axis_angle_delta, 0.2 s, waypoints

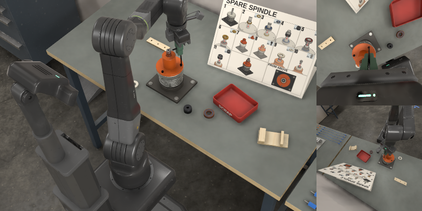R 482 89 204, 0 0 -100, -44 -90 0, 4. Base. Camera -405 -671 1349, 43 45 -78, 64 -77 -9

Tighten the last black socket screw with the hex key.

position: 0.3 0.3 -0.6; rotation: 0.00 0.00 -1.00 34.3; gripper: 0.0
base: 0.0 0.0 0.0
